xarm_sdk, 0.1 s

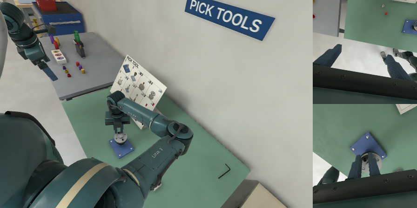R 429 -36 103, 0 0 -100, 52 -85 0, 17. L 404 254 379, 30 2 -95, -54 -82 -19, 110. Base. Camera 29 -320 747, 71 20 -68, 37 -92 11
right.set_servo_cartesian([428.7, -35.6, 103.3, -179.8, 0.0, 31.6])
right.set_gripper_position(129)
left.set_servo_cartesian([403.8, 254.2, 379.4, -168.9, -13.4, -35.7])
left.set_gripper_position(850)
base.move(0.0, 0.0, 0.0)

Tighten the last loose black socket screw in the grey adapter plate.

right.set_servo_cartesian([425.9, -32.8, 103.1, -179.7, 0.0, 62.2])
right.set_gripper_position(170)
left.set_servo_cartesian([403.8, 254.3, 379.4, -168.9, -13.4, -35.7])
base.move(0.0, 0.2, 0.0)
